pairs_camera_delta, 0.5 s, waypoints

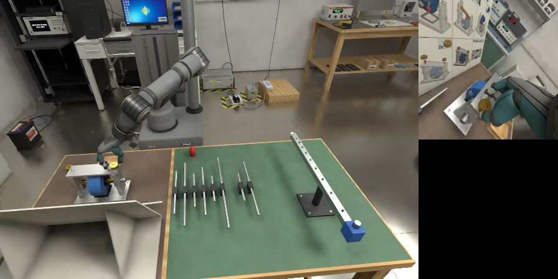R -303 82 748, 2 81 59, -99 10 -10, 18, tips 7 25 104, 21 53 105, 3 57 105. Base. Camera 637, -2 -80 -60

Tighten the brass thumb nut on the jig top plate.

position x=-1 y=-2 z=+1 rotation rx=+0.6 ry=+14.8 rz=+10.8 grip=-13 thumb thumb_x=+13 thumb_y=+19 thumb_z=-7 index index_x=-5 index_y=-11 index_z=-4 middle middle_x=+1 middle_y=-9 middle_z=-3 | base forward=+0 left=+0 turn_left=+0.0
